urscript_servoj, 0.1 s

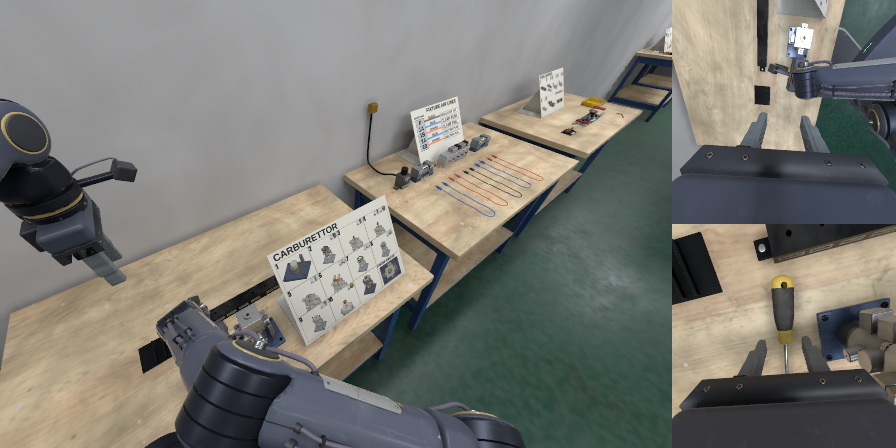R joints -77 84 -31 65 26 50 23, 331 299 52, 10 5 -99, 43 -90 0, 50. L joints -34 -7 -32 88 -24 98 -58, 337 347 429, 0 0 -100, -83 -55 0, 47. Torso joints 593. Base. Camera 54 -2 771, 72 -5 -69, -6 -100 0
servoj([-1.3500, 1.4689, -0.5360, 1.1390, 0.4491, 0.8742, 0.4085]) # right
rq_move(139) # right
servoj([-0.5945, -0.1178, -0.5628, 1.5366, -0.4194, 1.7076, -1.0048]) # left
rq_move(145) # left
set_torso([0.593])
set_base([0.000, 0.000, 0.0000])

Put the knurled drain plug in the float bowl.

servoj([-1.3764, 1.3726, -0.5542, 1.1583, 0.4202, 0.9558, 0.4220]) # right
servoj([-0.5947, -0.1230, -0.5618, 1.5392, -0.4204, 1.7020, -1.0042]) # left
rq_move(152) # left
set_base([0.000, 0.000, 0.0004])
